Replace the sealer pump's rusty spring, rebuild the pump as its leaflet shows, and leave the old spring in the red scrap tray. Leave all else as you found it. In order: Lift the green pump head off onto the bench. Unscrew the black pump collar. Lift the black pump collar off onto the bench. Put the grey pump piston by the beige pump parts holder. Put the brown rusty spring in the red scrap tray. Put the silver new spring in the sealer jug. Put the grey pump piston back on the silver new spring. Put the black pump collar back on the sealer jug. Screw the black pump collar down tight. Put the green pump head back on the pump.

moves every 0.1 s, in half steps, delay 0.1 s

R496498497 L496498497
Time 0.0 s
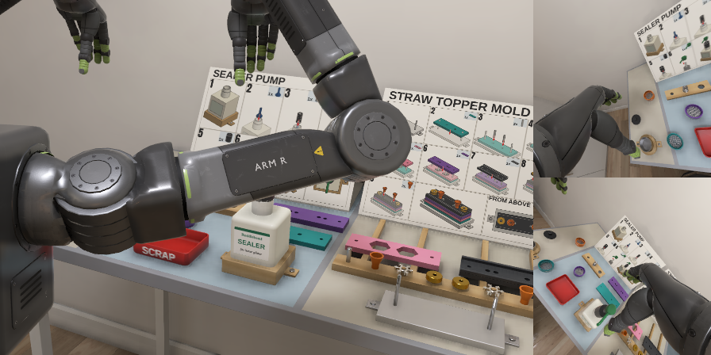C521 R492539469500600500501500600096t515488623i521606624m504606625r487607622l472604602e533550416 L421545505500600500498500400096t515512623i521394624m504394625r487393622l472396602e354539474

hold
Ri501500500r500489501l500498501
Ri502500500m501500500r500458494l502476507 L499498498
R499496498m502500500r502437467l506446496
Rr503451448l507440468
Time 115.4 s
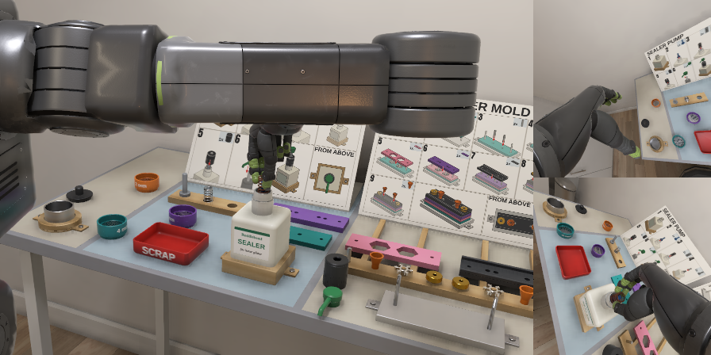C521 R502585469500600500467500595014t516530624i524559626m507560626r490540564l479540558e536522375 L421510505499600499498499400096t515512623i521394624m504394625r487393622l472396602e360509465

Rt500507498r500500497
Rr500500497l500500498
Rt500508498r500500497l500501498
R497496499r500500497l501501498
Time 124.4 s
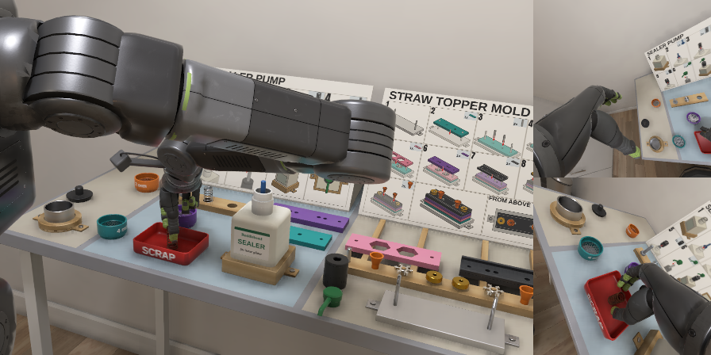C521 R461617481500600500476500597040t515519625i524574625m507574626r490540566l479539559e529549412 L421510505499600499498499400096t515512623i521394624m504394625r487393622l472396602e360509465

R498476496
R499454498
R499442507
R500446518500498500500
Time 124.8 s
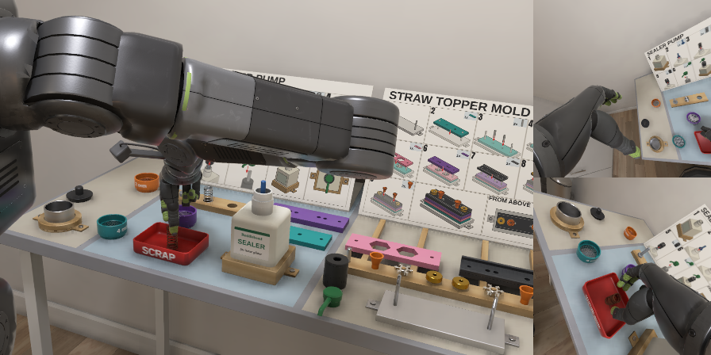C521 R461610481500600500476500597040t515519625i524574625m507574626r490540566l479539560e530547412 L421510505499600499498499400096t515512623i521394624m504394625r487393622l472396602e360509465

R508452541
R514460565500496500500
R517476579500496500500
R516488582500494500500
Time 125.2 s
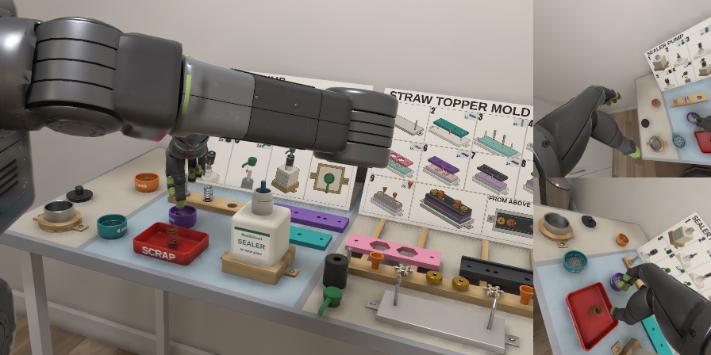C521 R463603493500600500473500596040t515519625i524574625m507574626r490540566l479539560e529545417 L421510505499600499498499400096t515512623i521394624m504394625r487393622l472396602e360509465

R518496586502494499500
R519496587502494499500e476500544
R519496587503494501500
R518496586503494501500
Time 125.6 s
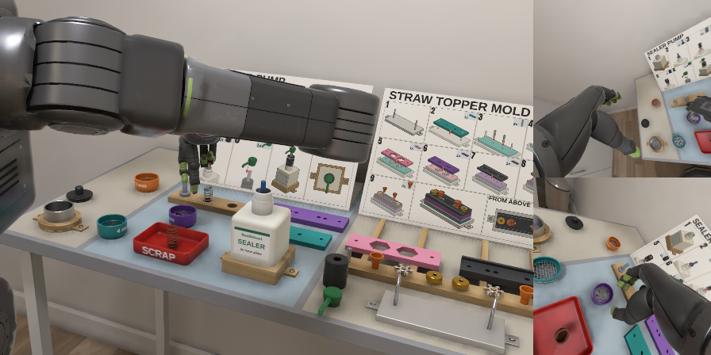C521 R467602510500600500469500595040t515519625i524574625m507574626r490540566l479539560e524546426 L421510505499600499498499400096t515512623i521394624m504394625r487393622l472396602e360509465

R517500579500496500500
R514500574
R512510561
R508520550
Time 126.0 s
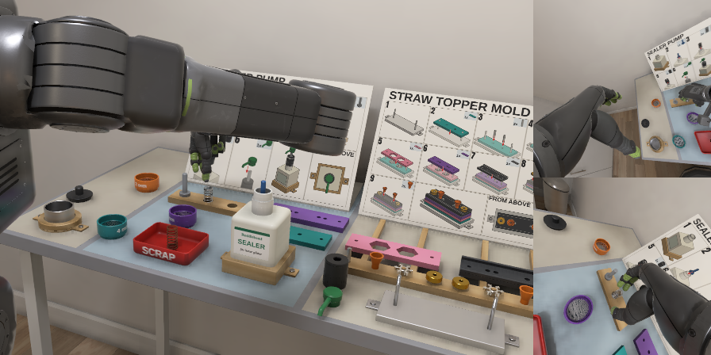C521 R471604526500600499467501594040t515519625i524574625m507574626r490540566l479539560e517547434 L421510506499600499498499400096t515512623i521394624m504394625r487393622l472396602e360509465

R506532542502500499500
R504536534
R503526519
hold
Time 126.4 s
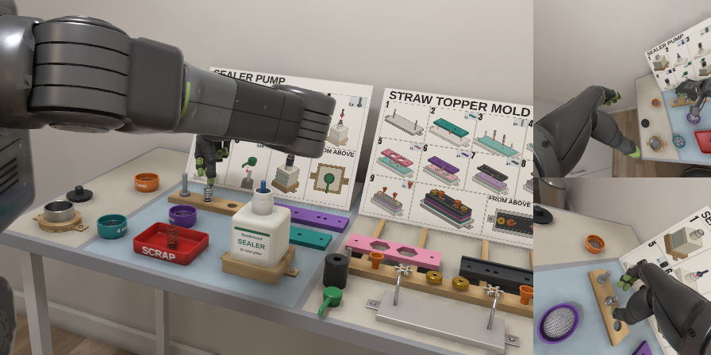C521 R472610533500600499467500594040t515519625i524574625m507574626r490540566l479539560e512551439 L421510506499600499498499400096t515512623i521394624m504394625r487393622l472396602e360509465

hold
hold
hold
hold
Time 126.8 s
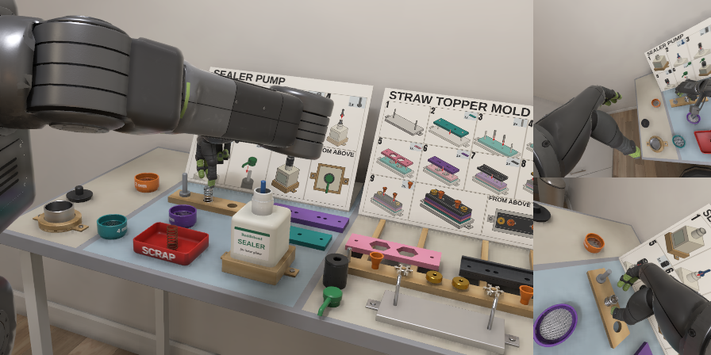C521 R472610533500600500467500594040t515519625i524574625m507574626r490540566l479539560e512551439 L421510505499600499498499400096t515512623i521394624m504394625r487393622l472396602e360509465

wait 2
R496506497t500501500i500499500m500499500e503512501
R496514497t500502500i500498500m500498500
R498522496t501506499m500497499
R498516501t500502500m500498500
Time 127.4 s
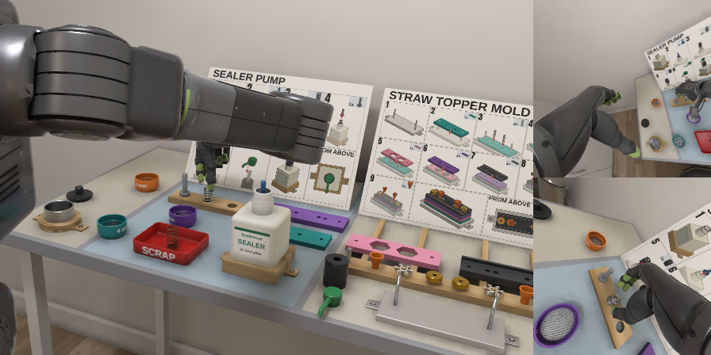C521 R472613533500600500467500594035t515522624i524572625m507572625r490540566l479539560e512553439 L421510506499600499498499400096t515512623i521394624m504394625r487393622l472396602e360509465

R496522497t500503500i500499500m500498500
R496520497t500499500m499500500
R498512496
Rm500501500
